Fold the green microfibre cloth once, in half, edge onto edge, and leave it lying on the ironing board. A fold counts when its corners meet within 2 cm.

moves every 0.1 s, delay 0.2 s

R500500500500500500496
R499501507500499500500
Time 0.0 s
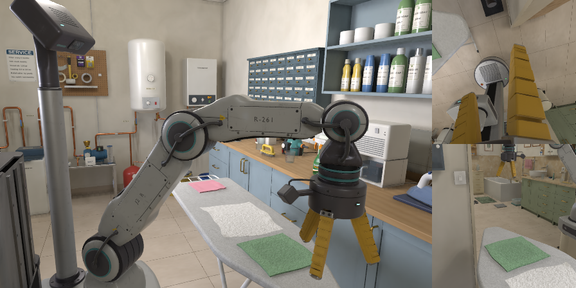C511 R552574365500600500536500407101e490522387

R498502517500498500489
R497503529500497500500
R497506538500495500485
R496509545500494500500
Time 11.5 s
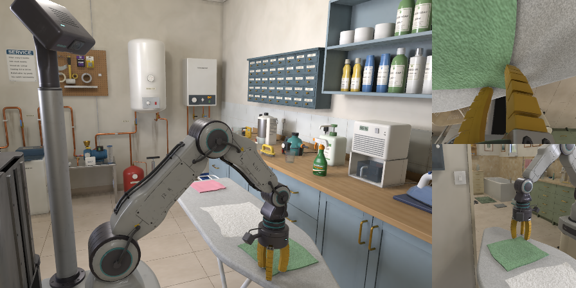C511 R545635447500600500564500424046e499531426

R500503501
R500503500500500501490
R499503500500500501490
R499503499500500501490
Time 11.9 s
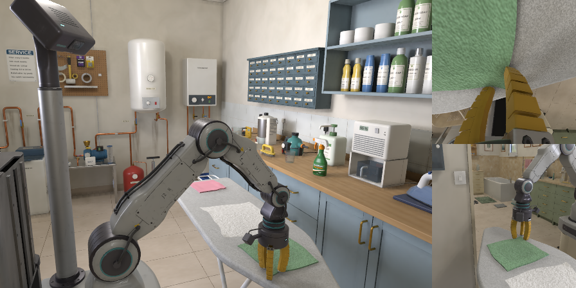C511 R545636447501600500564500423038e499531427

R499503499500500501490
hold
R498503499500500501495
hold
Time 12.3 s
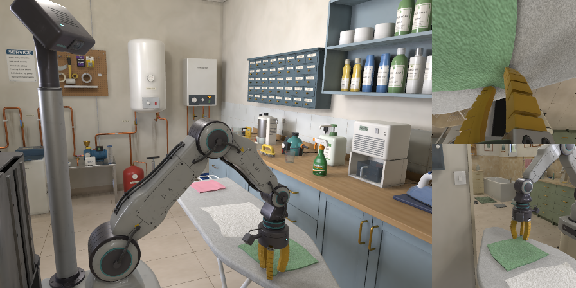C511 R545636447501600500564500423032e499531427

R498503499499500501490
R499503499499500501490
R499503500499500501490
hold
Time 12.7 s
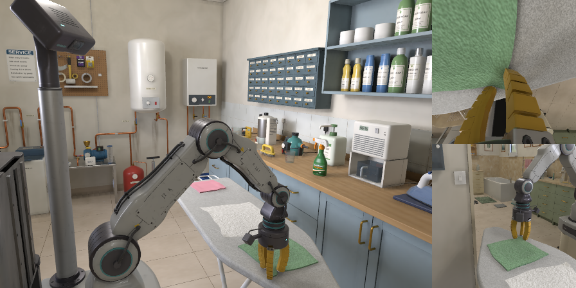C511 R545636447501600501564500423032e499531427

hold
R498503499
R498503499500499501490
hold
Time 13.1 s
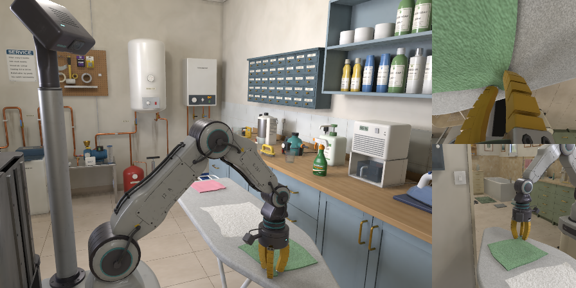C511 R546636448501600500564500423024e499531427

R499503500500500501490
hold
R499504501
R499503501499500501490
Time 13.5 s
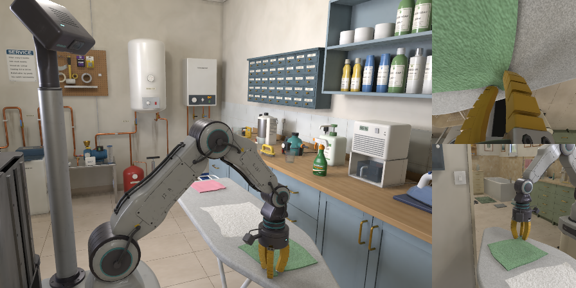C511 R546636448501600500564500423023e499531427

R498503500500500501491
R498503500500500501491
R498503499500500501492
R499503499500499501495
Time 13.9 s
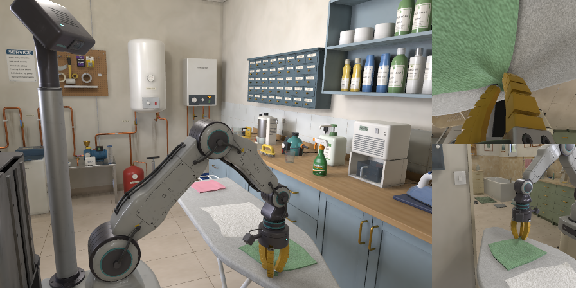C511 R546636448501600500564500423013e499532427

hold
R498503499
hold
hold
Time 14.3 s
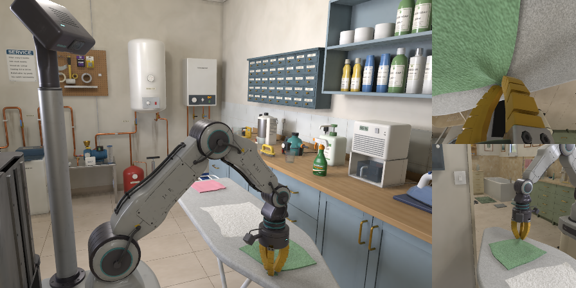C511 R546636448501600500565500424003e499532427

R500500499500500500500
R500500499500500500496
hold
hold
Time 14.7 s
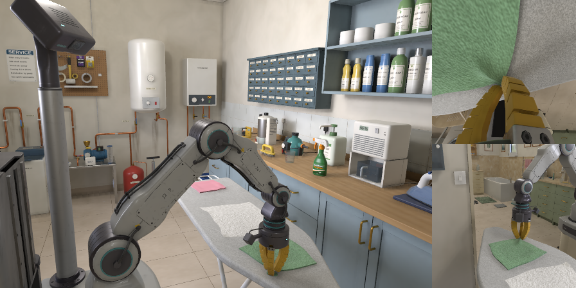C511 R546636448501600501565500424002e499532427

R500500499
hold
R500500499500500500510
R500500499500500500506
R500501499500500500511
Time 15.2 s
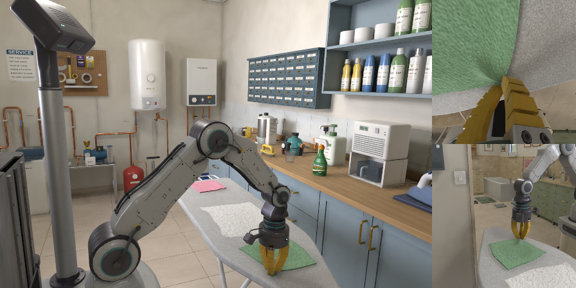C511 R546636448501600500565500424001e499532427

R499502499
R498503500500500501500
hold
R499503499500500501507
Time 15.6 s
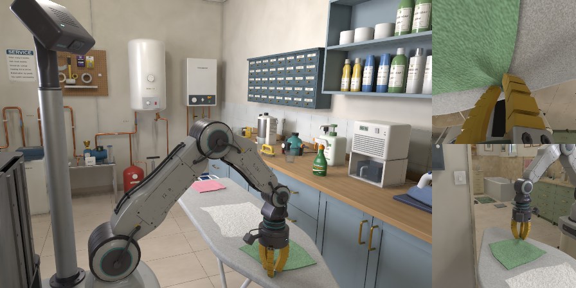C511 R546636448501600501565500424012e499532427

hold
R499503498500500501509
R499502497
R500502497500500500511
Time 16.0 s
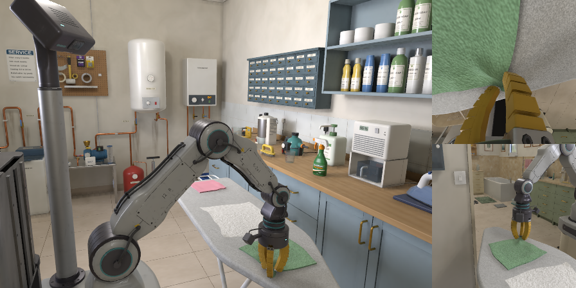C511 R545636448501600500564500424019e499532427

R500502497
R500502497500500500510
R501502496
R501502497500500500509
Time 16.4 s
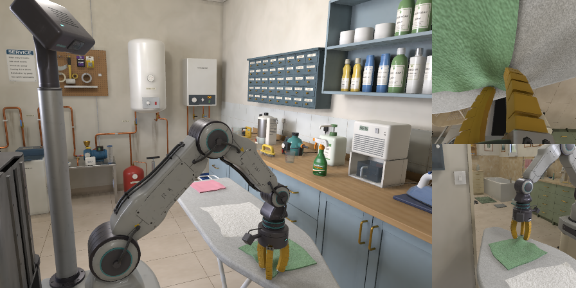C511 R545636447501600500565500424037e499531427

R501502497
R501502497500501501508
R501502497
R502502497
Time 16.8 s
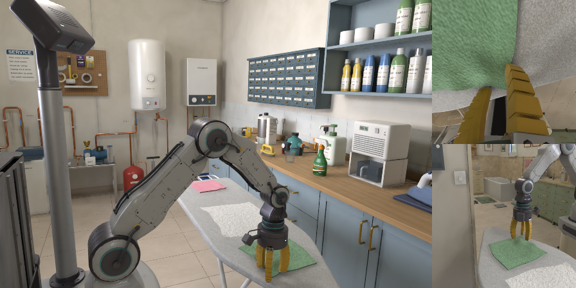C511 R545636446501600500565500424053e499531426

R501502497500500500500
R501501497
R501498498
R501494498500501501490
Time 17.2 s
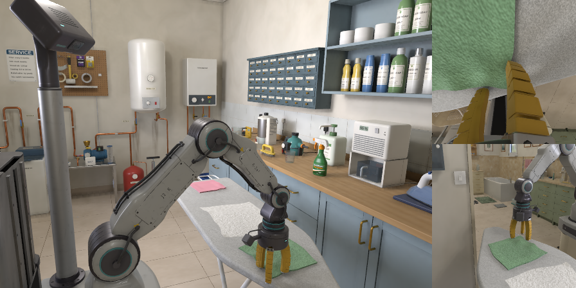C511 R545636446501600500565500424062e499531426

R501491499499500501491
R501490500500500501483
R500492500
R500494500
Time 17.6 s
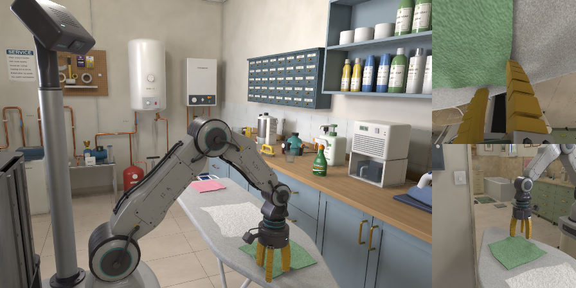C511 R545633445500600500564500424063e498530425

hold
hold
hold
hold
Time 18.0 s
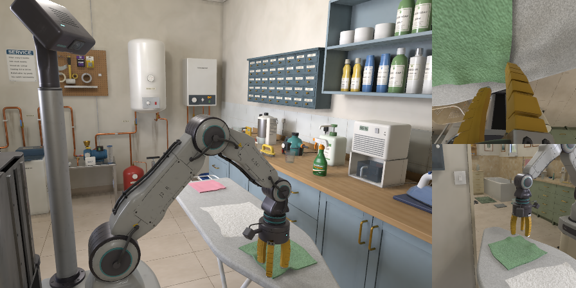C511 R545631445500600500564500423051e497529425

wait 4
R500499498
hold
hold
hold
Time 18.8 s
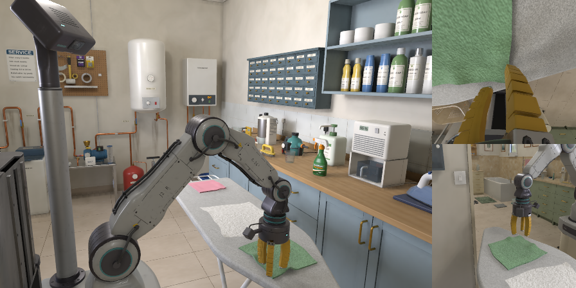C511 R545631445500600500564500423047e497529425

R501501499500500500493
R502502498500499500500
R502503497500498500500
R502504497500498500500
R501505497500498500500
R501506497
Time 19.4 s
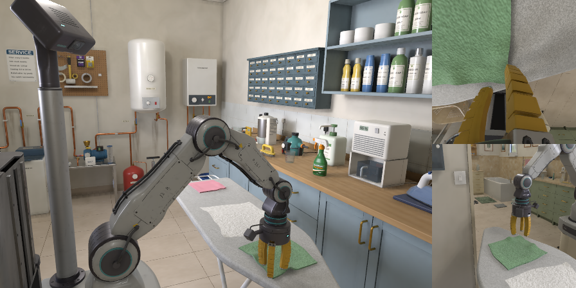C511 R545631444500600500565500424046e497529424

R500506498
R500506499
R500505500
R500505500
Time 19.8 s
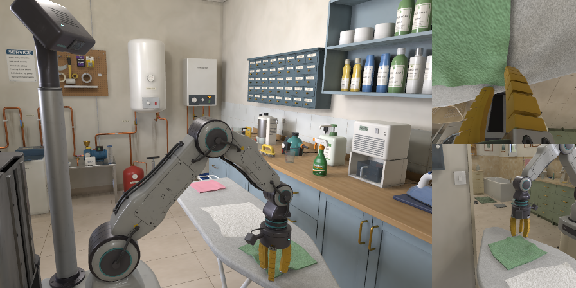C511 R546634444500600500567500426041e499530424

R500505500
R500500499
hold
hold
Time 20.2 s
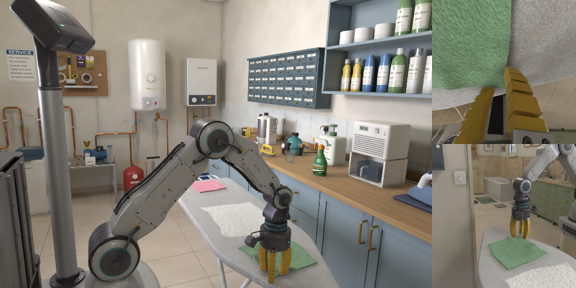C511 R546636444500600500567500425041e499531425

hold
hold
hold
R500502500500500500490
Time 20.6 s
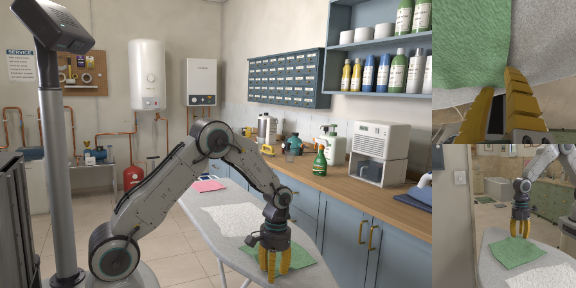C511 R546635444500600500567500426041e499531425

R501503501500500500490
R501503501500500500490
hold
R500503502500499501490
R500503501500499501490
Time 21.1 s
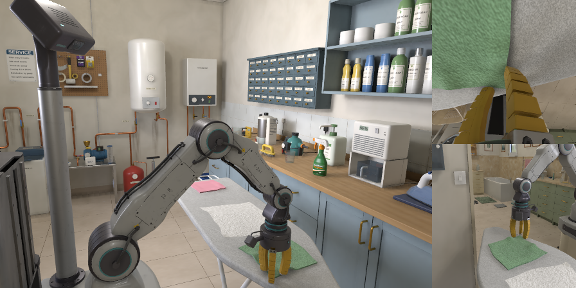C511 R546635444500600500567500425039e499531425

R500503501500500500490
R500504502500500500490
hold
R500504502500500501490
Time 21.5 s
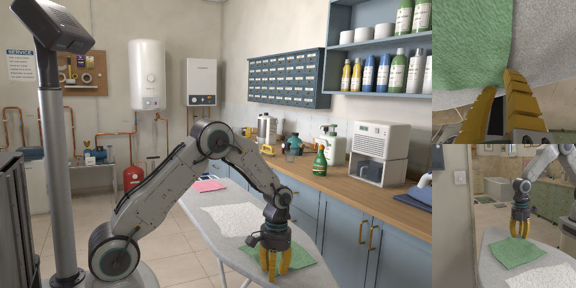C511 R546636444500600500567500426032e499531425

R500504502500500501490
R499503501500500501490
R499503500500500501490
R500503499500500501492
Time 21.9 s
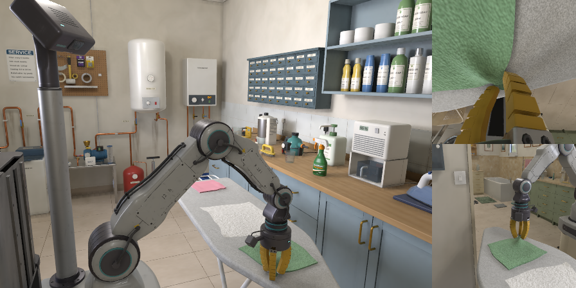C511 R546636445500600500567500426020e500532426

R500503499500500501493
hold
hold
R502495504
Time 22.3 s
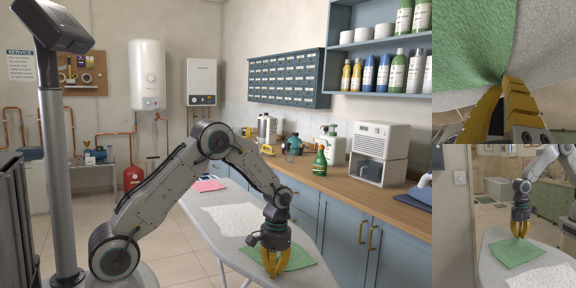C511 R546636445500600500567500426005e500532426

R504488508500500500497
R507480513
R509475516
R510473518500500500506
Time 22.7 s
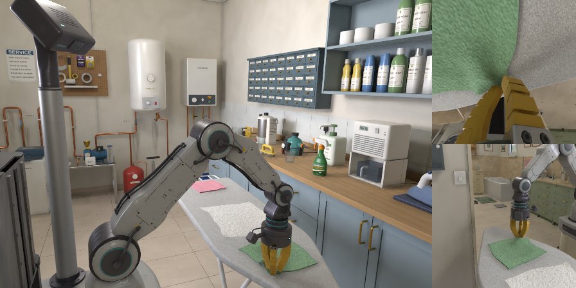C511 R547634447500600500567500426002e499532426

R510475519500499500500
R508484517
R504494509500499500500
hold
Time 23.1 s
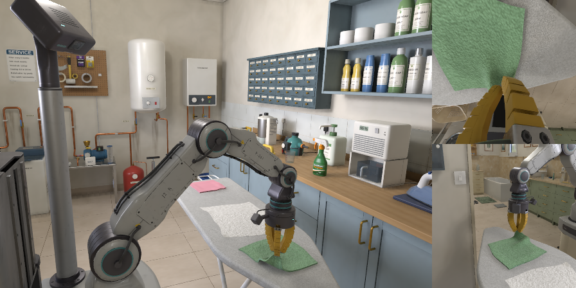C511 R551622455500600500567500426001e498532429

hold
hold
R495501493500501500509
R491502487500503500521
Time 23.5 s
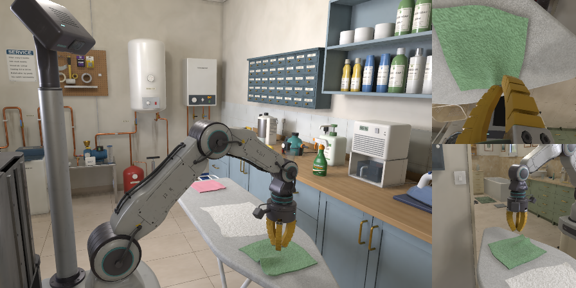C511 R552621457500600500568500426005e499532430

R489504483500504500500
R489507483500503500515
R488509484500503500500
R489511484500503500511
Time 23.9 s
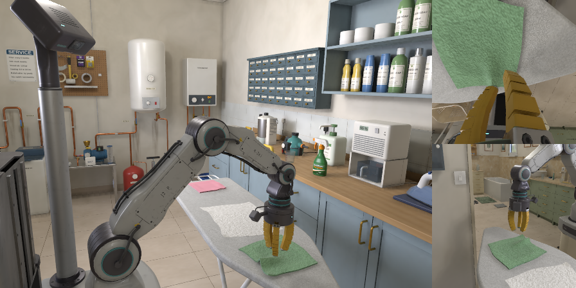C511 R548622452500600500565500424031e496529427

R490514485500503500500
R492515488500503500500
R495509493
hold
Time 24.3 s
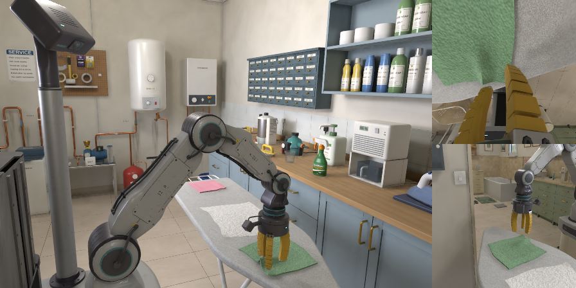C511 R544627446500600500562500421047e495527425

hold
hold
hold
hold
R501502500
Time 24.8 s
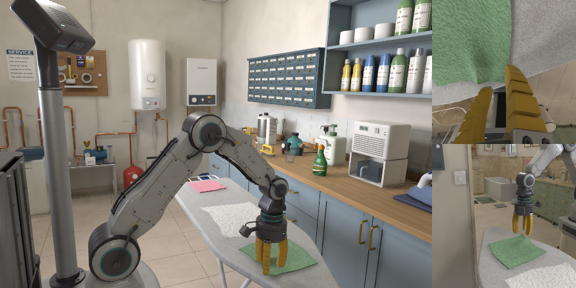C511 R543629445500600500560500420047e495527424

R501505500
R500506499
R500506499
R500506499
R500506499
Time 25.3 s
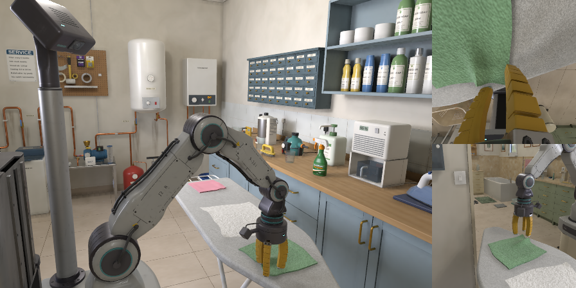C511 R543631445500600500560500420047e496528425

R500505500
R500505500
R500505499
R500505499
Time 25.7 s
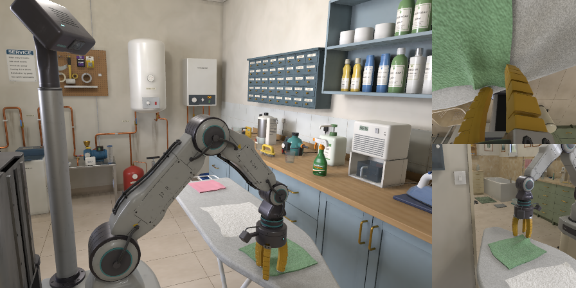C511 R543634445500600500560500420047e497529425

R500506499
R500506499
R500499499
hold
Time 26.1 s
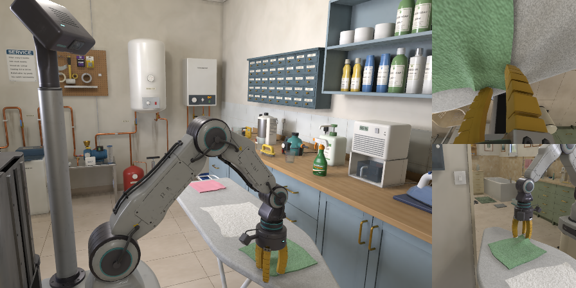C511 R543635445500600500560500420047e498530425

hold
hold
hold
hold
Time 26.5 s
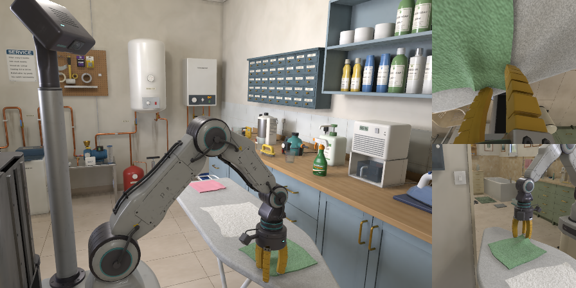C511 R543635445500600500560500420047e498530425

R500502500500500500490
R500503500500500500490
R500503501500500500490
hold
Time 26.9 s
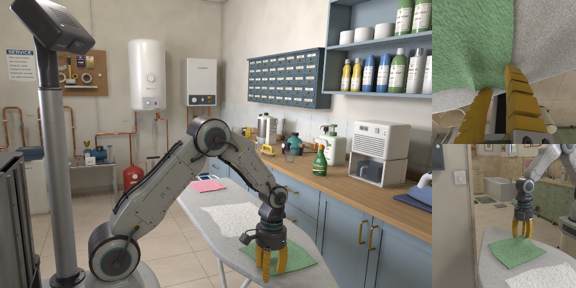C511 R543635445500600500560500420047e498530425

R500503501500500501490
R500503501500500501490
R500503501500500501490
R500504502500500501490
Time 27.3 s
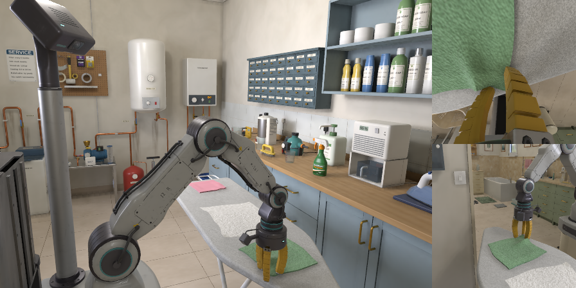C511 R543635446501600500560500420039e498530426

R499504501500500501490
R499503501500500501490
R499503501500500501490
R499503501500499501490
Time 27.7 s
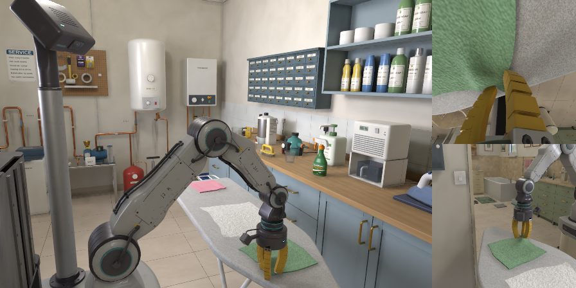C511 R544636446501600500560500420024e498530426

R499503501500499501490
R499503500500500501492
R499502499500500501494
R499502499500500501495
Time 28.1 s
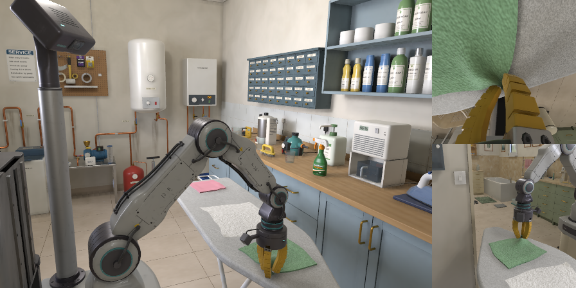C511 R544636447501600500561500420009e498531427

hold
hold
hold
hold
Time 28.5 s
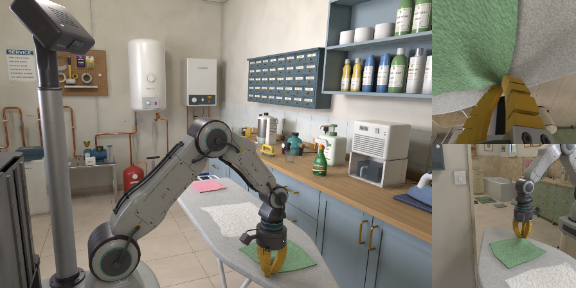C511 R543636447500600500561500420005e498531426

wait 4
R504493497
R509484494500499500500
R514477501500497500490
R517474511500495500500
R517474520500493500500
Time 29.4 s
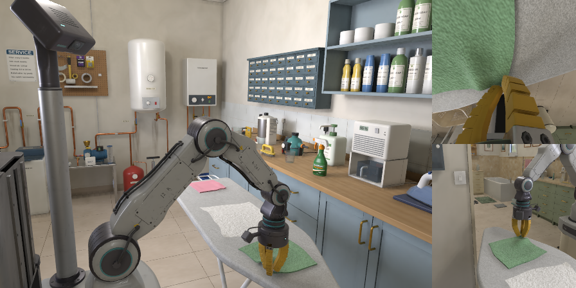C511 R545633445500600500561500421004e498530425

R515477524500493500500
R513484528500492500500
R510490531500491500500
R507496528500491500500
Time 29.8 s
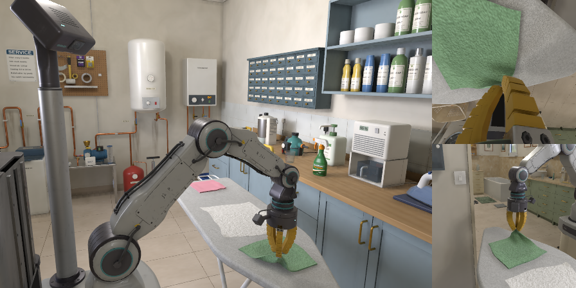C511 R552622453500600500568500427003e498531428

R504499521500492499500
R502500511501495499500
hold
hold
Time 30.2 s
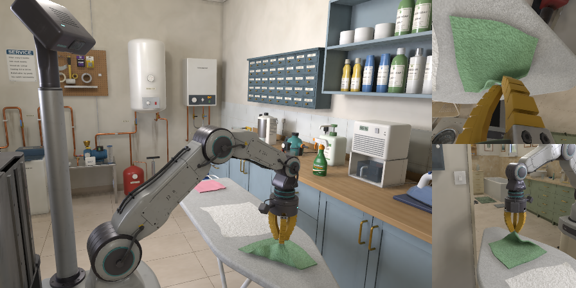C511 R556619465500600500577500436002e501537434

hold
hold
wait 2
R499504506500493500500
R498508513500486500500
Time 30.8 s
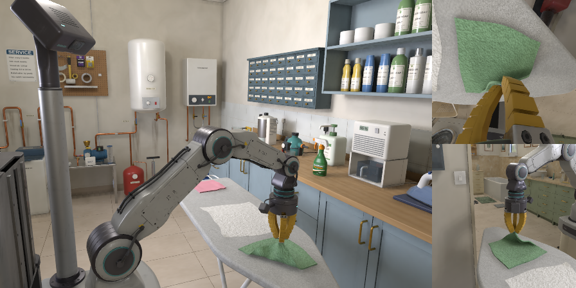C511 R556619466500600500578500437002e501537435

R497509515500483500500
R496508513500482500500
R495506511500482500500
R493506509500482500500
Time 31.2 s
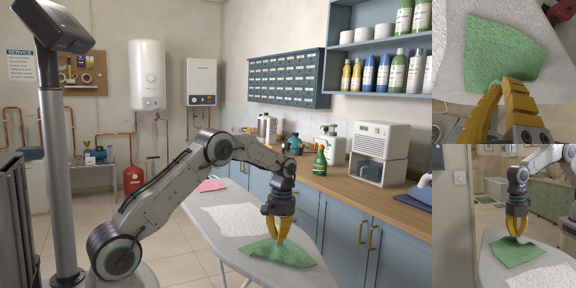C511 R555622471500600500589500454001e501540438

R492505507500482500500
R490504507500482500500
R490503506500482500500
R490504505500483500500
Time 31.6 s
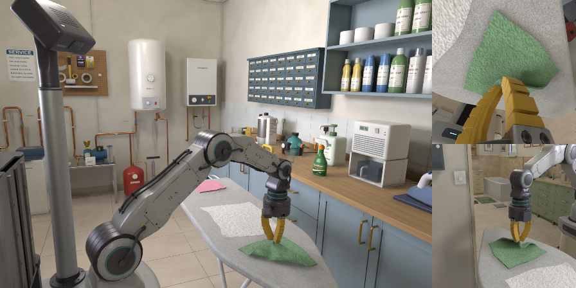C511 R552625475500600500597500477001e501540440

R489503504500483500500
R488502504500482500500
R488501503500482500500
R488502502500482500500
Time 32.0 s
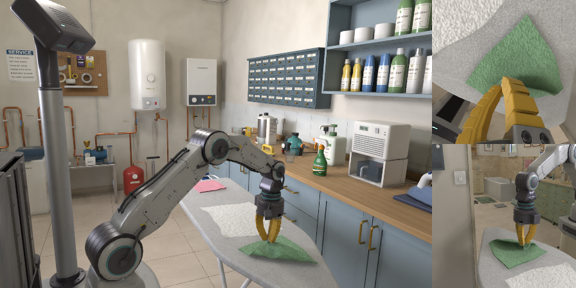C511 R548627478500600500600500504001e498539442

R487502502500482500500
R487502501500482500500
R488501501500483500500
R488501501500483500500
